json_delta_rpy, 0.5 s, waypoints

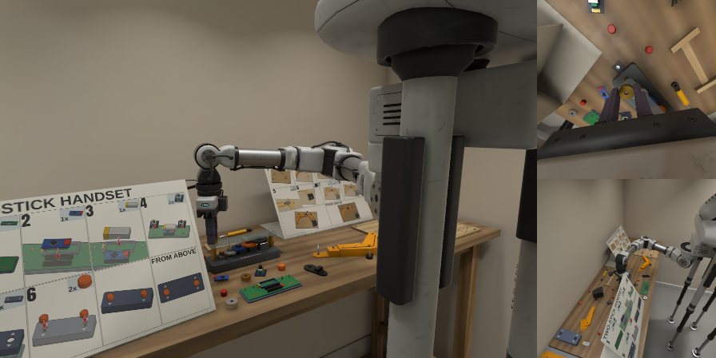R 677 215 90, 0 0 -100, 87 -49 0, 24. Base. Camera -88 438 379, 87 -46 -17, -47 -88 -3

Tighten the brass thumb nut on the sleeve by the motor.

{"arm": {"position": {"x": -0.6, "y": 0.2, "z": 0.4}, "rotation": {"roll": 0.1, "pitch": -0.1, "yaw": -59.4}, "grip": 0.00}, "base": {"forward": -0.1, "left": -0.2, "turn_left": 0.0}}
